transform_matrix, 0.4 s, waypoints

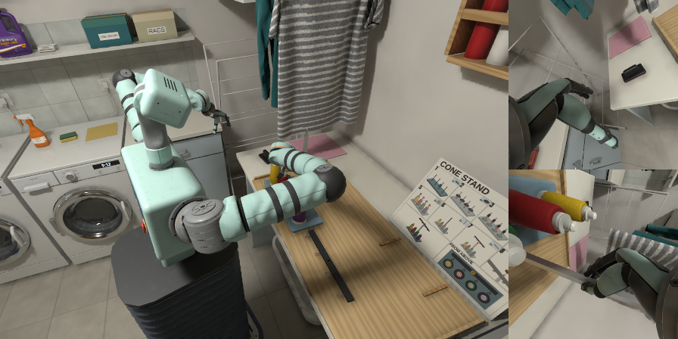R 547 30 213, 78 -20 -59, 21 98 -5, 7, tips 13 28 104, 21 47 105, 6 48 105. L 382 443 227, 0 0 -100, -94 -34 1, 81, tips 13 10 103, 18 -89 104, 3 -90 105. Base. Camera -52 -673 861, 38 70 -60, 86 -51 -6
right matrix: -0.589 0.211 0.780 0.547 0.087 0.976 -0.198 0.030 -0.804 -0.049 -0.593 0.213; gripper: 0.007; thumb: 0.013 0.028 0.104; index: 0.021 0.047 0.105; middle: 0.006 0.048 0.105
left matrix: 0.344 -0.939 -0.004 0.382 -0.939 -0.344 -0.004 0.443 0.002 0.005 -1.000 0.227; gripper: 0.081; thumb: 0.013 0.010 0.103; index: 0.018 -0.089 0.104; middle: 0.003 -0.090 0.105
base: 0.000 0.000 0.000

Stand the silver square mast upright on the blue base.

right matrix: -0.510 0.212 0.834 0.531 0.138 0.977 -0.163 0.020 -0.849 0.032 -0.528 0.209; gripper: 0.000; thumb: 0.016 0.042 0.099; index: 0.018 0.040 0.103; middle: 0.005 0.041 0.102
left matrix: 0.345 -0.939 -0.004 0.382 -0.939 -0.345 -0.003 0.443 0.001 0.005 -1.000 0.227
base: 0.000 0.000 -0.001
